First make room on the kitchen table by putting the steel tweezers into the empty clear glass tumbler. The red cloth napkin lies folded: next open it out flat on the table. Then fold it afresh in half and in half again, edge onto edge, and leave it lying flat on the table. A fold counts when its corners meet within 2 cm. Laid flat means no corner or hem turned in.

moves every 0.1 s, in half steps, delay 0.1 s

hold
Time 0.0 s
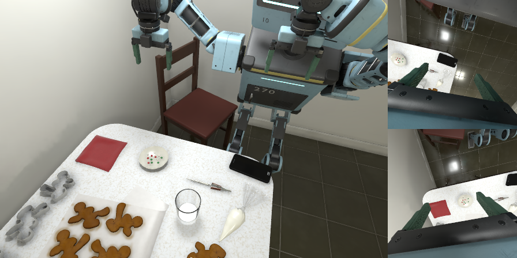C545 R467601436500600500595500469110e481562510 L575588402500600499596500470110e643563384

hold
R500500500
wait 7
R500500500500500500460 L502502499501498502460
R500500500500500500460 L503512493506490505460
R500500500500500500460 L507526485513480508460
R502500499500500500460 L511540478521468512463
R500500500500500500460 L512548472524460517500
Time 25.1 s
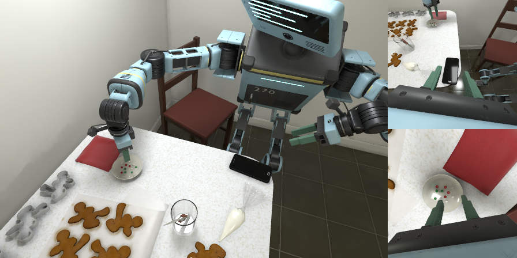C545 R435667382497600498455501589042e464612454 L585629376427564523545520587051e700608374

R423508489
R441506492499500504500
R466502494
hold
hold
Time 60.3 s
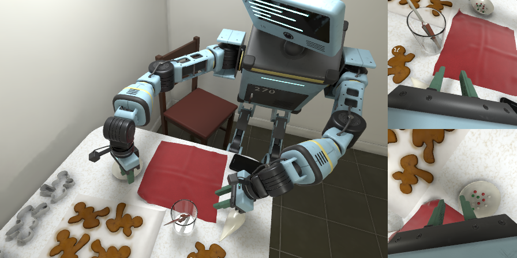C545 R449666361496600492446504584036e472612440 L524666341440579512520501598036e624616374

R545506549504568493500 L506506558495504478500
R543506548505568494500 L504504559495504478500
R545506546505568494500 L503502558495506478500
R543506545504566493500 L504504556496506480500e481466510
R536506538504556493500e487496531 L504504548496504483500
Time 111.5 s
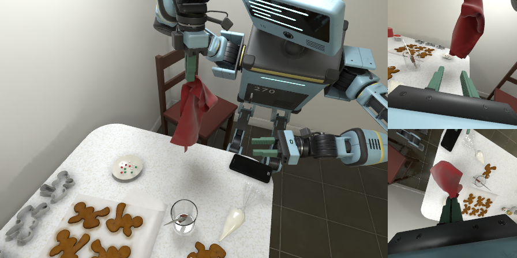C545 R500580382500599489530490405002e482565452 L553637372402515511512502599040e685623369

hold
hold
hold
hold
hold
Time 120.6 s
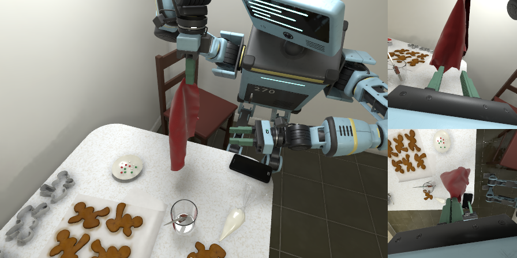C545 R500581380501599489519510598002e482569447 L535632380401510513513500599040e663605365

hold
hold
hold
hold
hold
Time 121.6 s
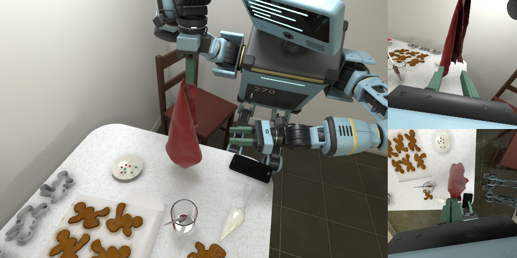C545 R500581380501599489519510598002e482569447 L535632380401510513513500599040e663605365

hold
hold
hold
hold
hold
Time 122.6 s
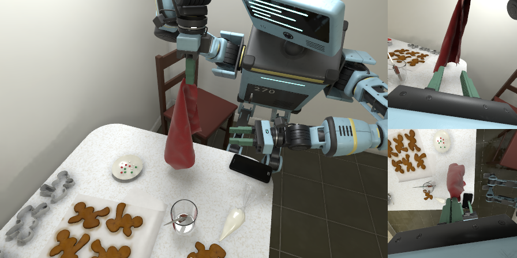C545 R500581380501599489519510598002e482569447 L535632380401510513513500599040e663605365

hold
hold
hold
hold
hold
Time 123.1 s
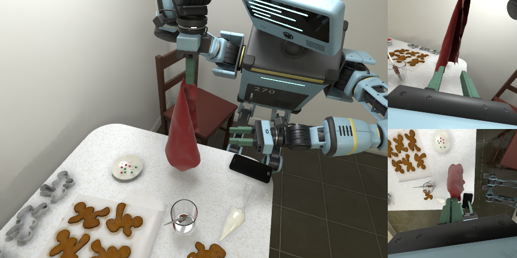C545 R500581380501599489519510598002e482569447 L535632380401510513513500599040e663605365

hold
hold
hold
hold
hold
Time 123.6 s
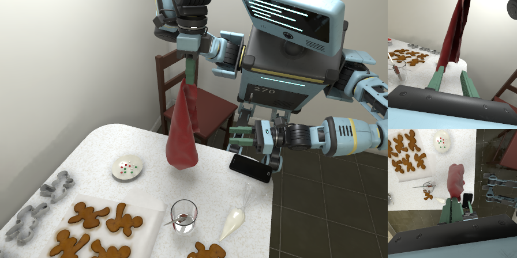C545 R500581380501599489519510598002e482569447 L535632380401510513513500599040e663605365

hold
hold
hold
hold
hold
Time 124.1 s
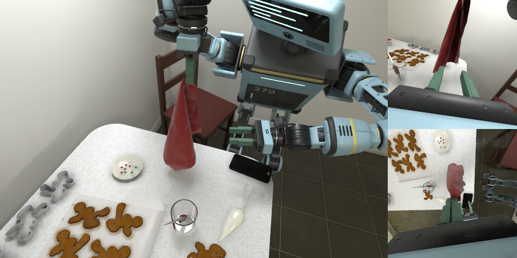C545 R500581380501599489519510598002e482569447 L535632380401510513513500599040e663605365

hold
hold
hold
hold
hold
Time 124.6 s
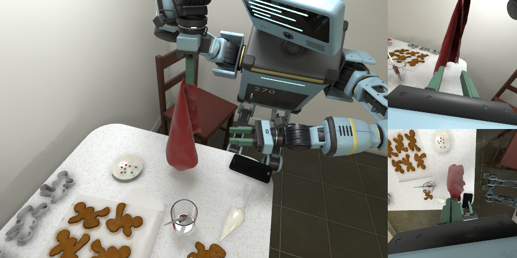C545 R500581380501599489519510598002e482569447 L535632380401510513513500599040e663605365

hold
hold
hold
hold
hold
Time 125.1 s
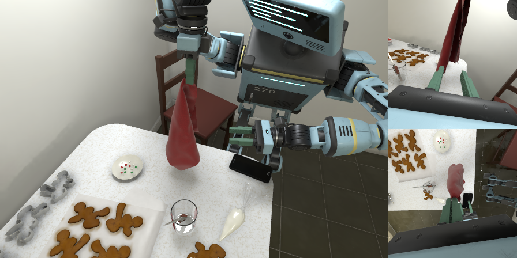C545 R500581380501599489519510598002e482569447 L535632380401510513513500599040e663605365

hold
hold
hold
hold
hold
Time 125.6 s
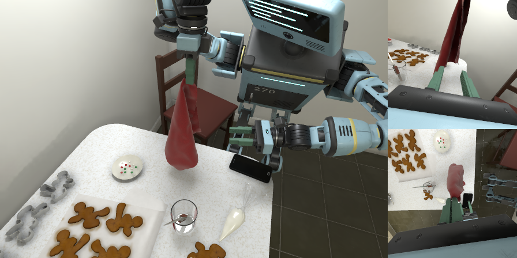C545 R500581380501599489519510598002e482569447 L535632380401510513513500599040e663605365

hold
hold
hold
hold
hold
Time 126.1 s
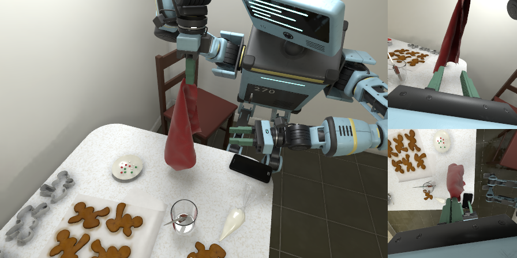C545 R500581380501599489519510598002e482569447 L535632380401510513513500599040e663605365

hold
hold
hold
hold
hold
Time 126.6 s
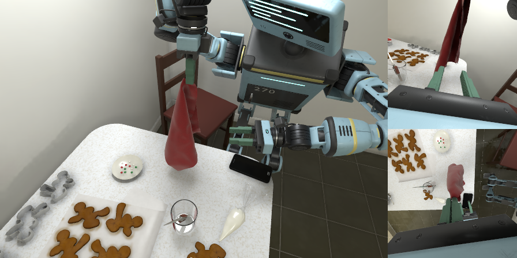C545 R500581380501599489519510598002e482569447 L535632380401510513513500599040e663605365

hold
hold
hold
hold
hold
L478502516500492506490
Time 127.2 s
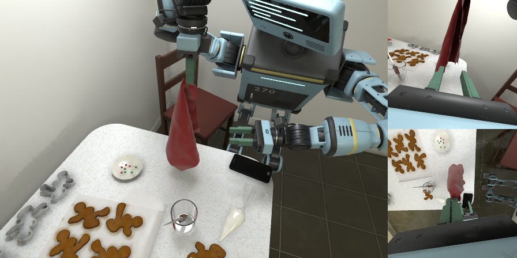C545 R500581380501599489519510598002e482569447 L535632380401510513513500599040e663605365

L454504529501484508500
R497500503 L436508535499478510500
L432510533499476510500
L435508526501480508500
R501500498 L442504516500488506500
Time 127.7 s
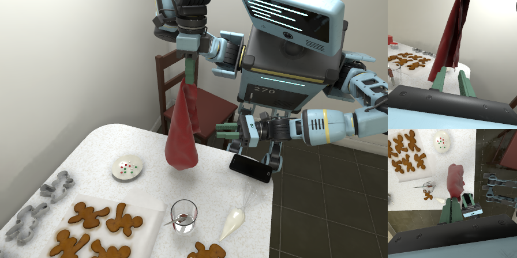C545 R500581380501599489519510598002e482569447 L521634388400502497497500600030e639595370

L445502506499494504500
L446500501500496503500
L450500499
L459500499
L477500499
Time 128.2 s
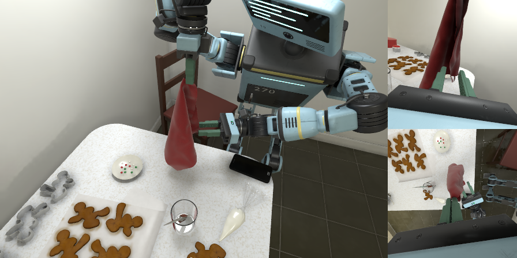C545 R500581380501599489519510598002e482569447 L506634388400500492492500600030e626599374

hold
L500500500
hold
hold
hold
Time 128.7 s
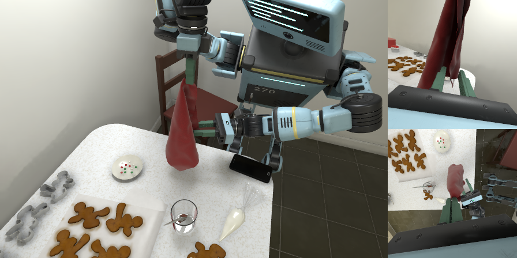C545 R500581380501599489519510598002e482569447 L504634388400500492492500600030e626599374

hold
hold
hold
hold
hold
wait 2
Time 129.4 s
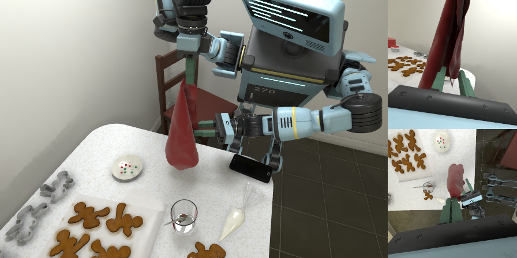C545 R500581380501599489519510598002e482569447 L504634388400500492492500600030e626599374

hold
hold
hold
hold
hold
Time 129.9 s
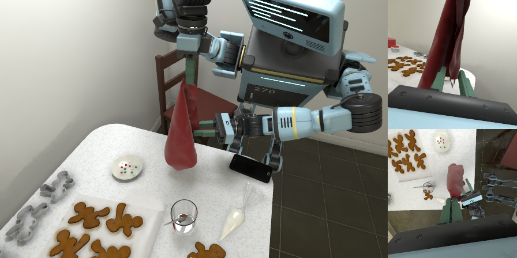C545 R500581380501599489519510598002e482569447 L504634388400500492492500600030e626599374

hold
L500500500500500500470
hold
hold
hold
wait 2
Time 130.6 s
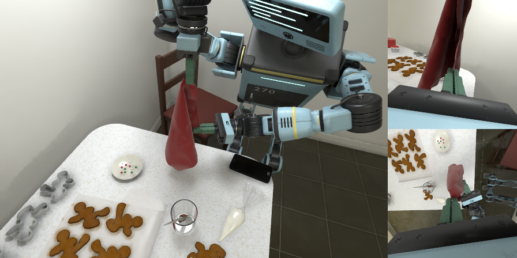C545 R500581380501599489519510598002e482569447 L504634388400500492492500600002e626599374

hold
hold
hold
hold
hold
Le497490503
